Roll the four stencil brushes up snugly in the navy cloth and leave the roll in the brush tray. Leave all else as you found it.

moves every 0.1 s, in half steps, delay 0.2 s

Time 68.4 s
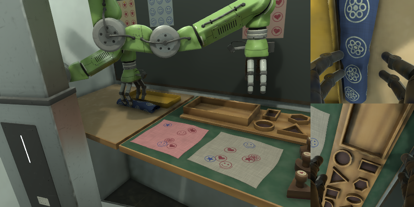C521 R583560441500600500529500596126t518426647i518574647m482574647r482426647e509518441 L471588504500600500438500422062t519539647i518462647m482462647r482538647e399544483

L503522508i500499500m500499500
L500516503m500499500r500501500
hold
L497502500m500499500
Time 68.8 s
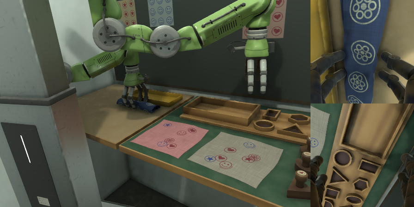C521 R583560441500600500529500596126t518426647i518574647m482574647r482426647e508518441 L473592506500600500438500422059t519538647i518463647m482463647r482538646e400544484

hold
Lt500497500i500502500m500502500r500497500
Lt500495500i500505500m500505500r500495500
L497502500t500495500r500495500
Lt500494500i500505500m500505500r500495500
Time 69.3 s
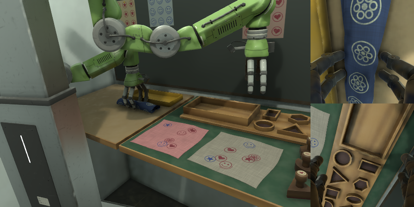C521 R583560441500600500529500596126t518426647i518574647m482574647r482426647e509518441 L473592506500600500438501422055t519535647i518464646m482464647r482536647e400545484

Lt500494500i500505500m500505500r500495500
Lt500494500i500505500m500505500r500495500
Lt500494500i500505500m500505500r500495500
Lt500498499i500505500m500505500r500494500
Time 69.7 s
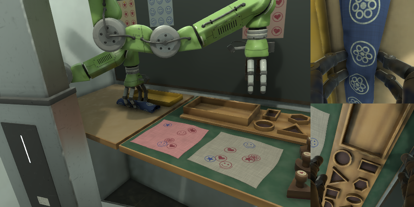C521 R583560441500600500529500596126t518426647i518574647m482574647r482426647e509518441 L472593506500600500438500422045t519530647i518469647m482469647r482531647e400545484

hold
Li500506499m500506499r500499499
Li500506499r500499499
Lt500499499m500506499
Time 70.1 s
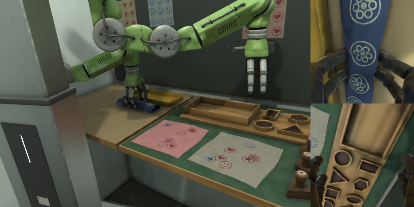C521 R583560441500600500529500596126t518426647i518574647m482574647r482426647e509518441 L472593506500600500438500422044t519530647i518470647m482470647r482530647e400545484

Lt500499500i500506500r500499500
Lt500499500m500506500
Lt500499500i500506500r500499500
Li500507499m500506499
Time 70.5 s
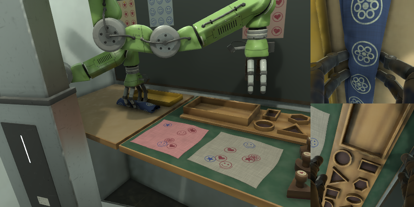C521 R583560441500600500529500596126t518426647i518574647m482574647r482426647e509518441 L473593506500600500438500422044t519532647i518472647m482472647r482532647e400545484

Li500508499m500507499
Lt500499499m500507499r500498499
Li500503499r500499499
Lt500499499m500507499
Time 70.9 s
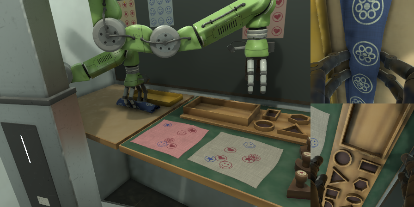C521 R583560441500600500529500596126t518426647i518574647m482574647r482426647e509518441 L473593506500600500438500422044t519534647i518473648m482474647r482534647e400545484

Lt500499500r500499500
Lt500496499i500507498m500506498r500494499
Lt500493499i500512497m500510497r500489498
Li500511497m500510497
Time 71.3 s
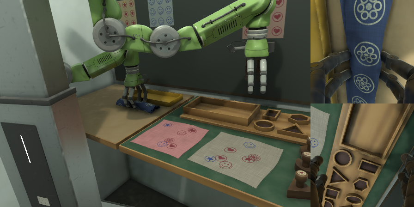C521 R583560441500600500529500596126t518426647i518574647m482574647r482426647e509518441 L472593506500600500438500422044t519535647i518474647m482475647r482535647e400545484

hold
hold
L496502498
hold
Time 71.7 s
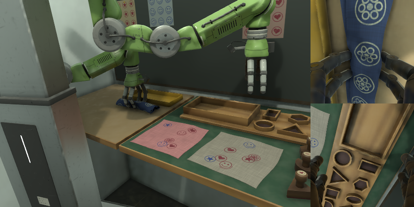C521 R583560441500600500529500596126t518426647i518574647m482574647r482426647e509518441 L472592506500600500438500422043t519534646i518475647m482476647r482535647e400545484

L497504500
L497504500
L496504498
L496506498
